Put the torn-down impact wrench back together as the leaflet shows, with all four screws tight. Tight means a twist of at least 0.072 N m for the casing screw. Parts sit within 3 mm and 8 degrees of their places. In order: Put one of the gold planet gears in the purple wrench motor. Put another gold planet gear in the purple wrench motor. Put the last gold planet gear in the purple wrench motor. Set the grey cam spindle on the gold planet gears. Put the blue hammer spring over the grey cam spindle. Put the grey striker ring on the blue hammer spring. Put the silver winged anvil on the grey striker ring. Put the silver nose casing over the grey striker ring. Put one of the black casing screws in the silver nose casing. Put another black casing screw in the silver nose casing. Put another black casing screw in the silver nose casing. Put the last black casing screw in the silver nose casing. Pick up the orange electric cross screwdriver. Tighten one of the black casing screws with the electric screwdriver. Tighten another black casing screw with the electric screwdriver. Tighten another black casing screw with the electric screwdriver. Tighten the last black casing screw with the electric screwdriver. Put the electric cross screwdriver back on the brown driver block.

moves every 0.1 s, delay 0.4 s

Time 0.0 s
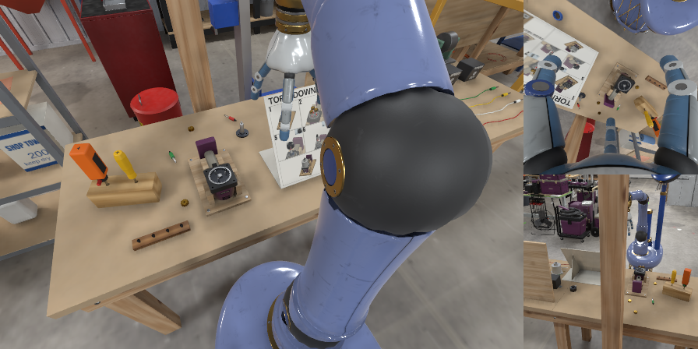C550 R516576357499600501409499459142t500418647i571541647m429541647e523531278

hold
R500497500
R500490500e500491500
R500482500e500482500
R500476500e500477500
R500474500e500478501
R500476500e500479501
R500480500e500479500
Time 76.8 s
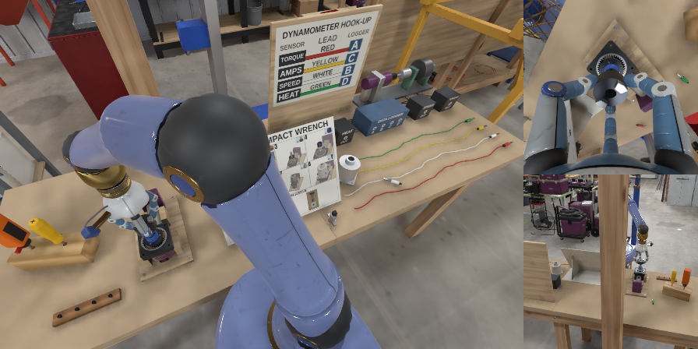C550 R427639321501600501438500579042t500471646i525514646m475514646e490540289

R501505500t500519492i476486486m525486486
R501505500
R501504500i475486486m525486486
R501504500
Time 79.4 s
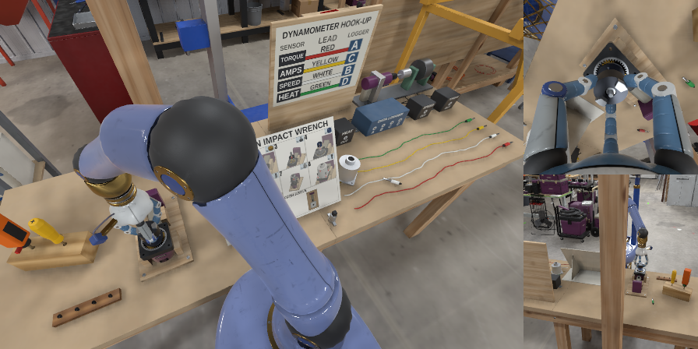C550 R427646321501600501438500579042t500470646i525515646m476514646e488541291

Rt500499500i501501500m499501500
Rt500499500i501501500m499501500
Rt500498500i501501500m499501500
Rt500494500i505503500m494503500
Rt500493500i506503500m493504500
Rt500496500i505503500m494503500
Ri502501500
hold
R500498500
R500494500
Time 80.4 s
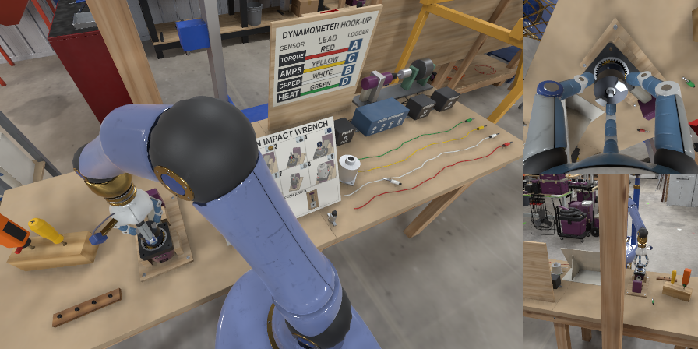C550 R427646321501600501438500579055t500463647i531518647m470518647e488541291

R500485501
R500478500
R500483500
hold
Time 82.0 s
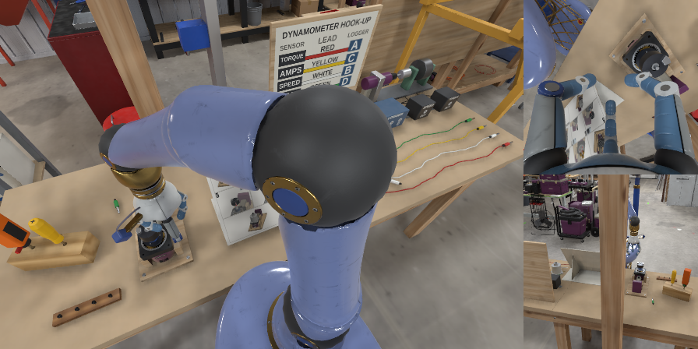C550 R452630316500600501441499581042t500470645i525514645m475514645e511532280

R568500516500505499500t500503499i497498499m504498499
R568504517500505499500t500498501i504502502m496502502
R564514521500505498500m491505504e509502496
R561522524500505498500
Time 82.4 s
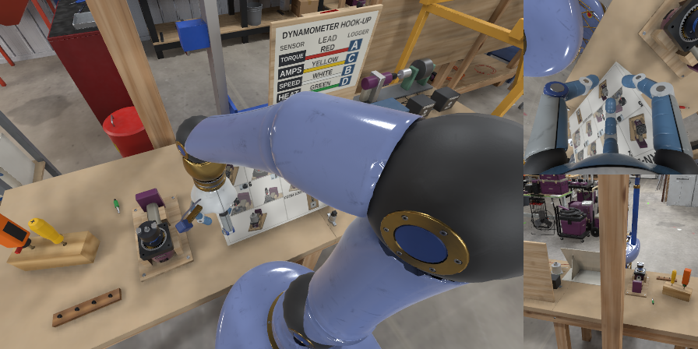C550 R480629320500600501446499584036t500473646i522513646m478513646e529531271

R559526525500504498500
R559527525501504498500i501501500
R558528526501504498500
R557528527501505498500
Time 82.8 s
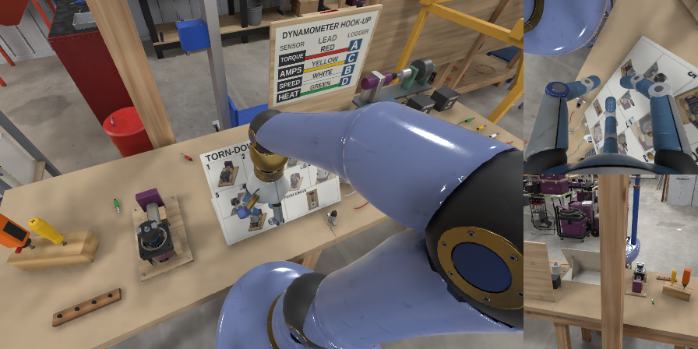C550 R506633328500600501452499588035t500473646i522512646m478513646e538533265

R558527527501504498500
R557526525502504498500
R552525522
R544523519501502499500
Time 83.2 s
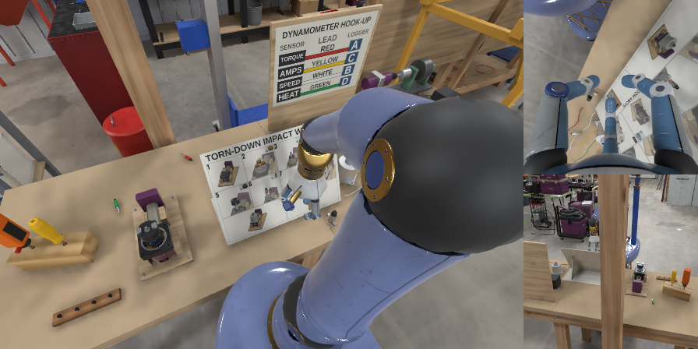C550 R530644338500600500458500591038t500473647i523513647m477513647e530531275

R533522514
R523520508501501499500
R512512503
hold
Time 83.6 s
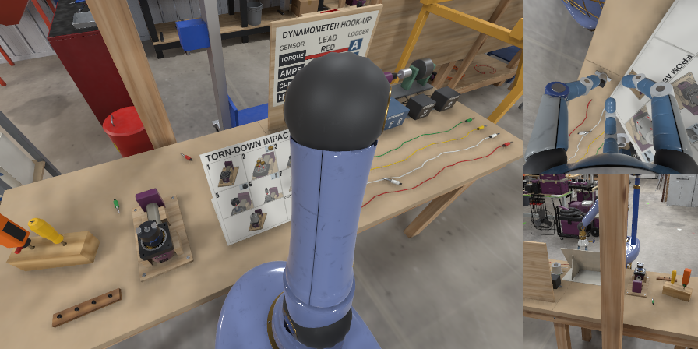C550 R552655348500600501462499592038t500473647i523514647m477513647e518536300

hold
hold
R498506500
R497512499
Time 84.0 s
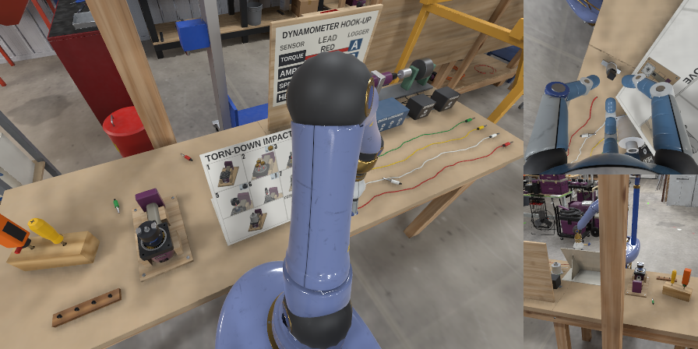C550 R559662351501600501463499593038t500473647i523514647m477513647e520541313

R497518499
R499522499
R500524499
R500523499
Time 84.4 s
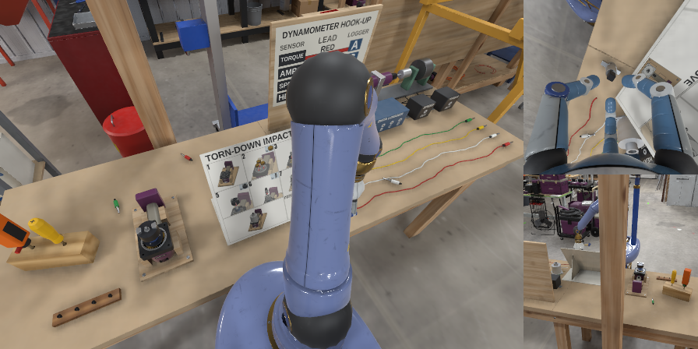C550 R559663351501600502463499593038t500473647i523514647m477513647e520541313

R500515500
R500507501t500503500i498498500m503499500
Rt500505500i496497500m505498500
R500500500t500505500m505497500
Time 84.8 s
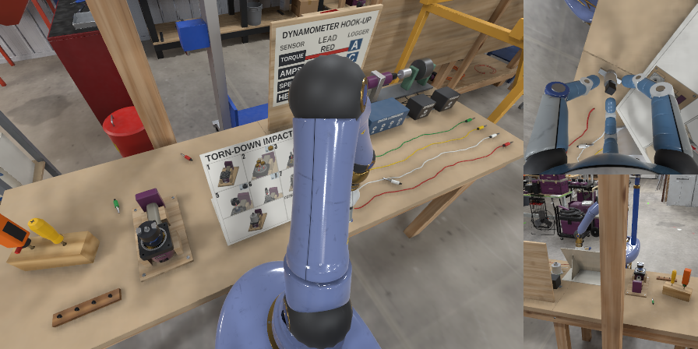C550 R558673350501600501463499593038t500473647i523514647m477513647e521545319

Rt500505500i495498500m504497500
Rt500505500i495498500m504497500
R500500500t500505500i495498500m505497500
Rt500505500i496497500m505497500
